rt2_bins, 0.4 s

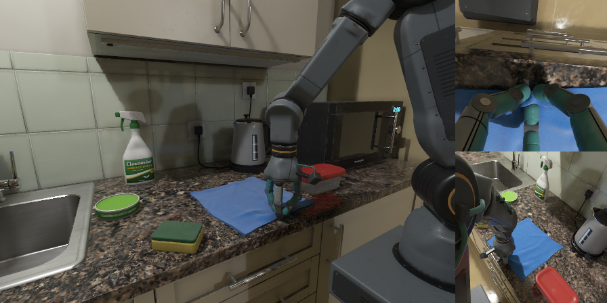R 318 212 17, 0 0 -100, 42 91 0, 9, tips 0 -10 148, 9 6 148, -14 8 147. Camera -73 582 297, 86 -47 -22, -48 -88 -2

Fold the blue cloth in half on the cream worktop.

0 128 128 128 128 128 128 244 128 143 118 109 117 112 149 115 114
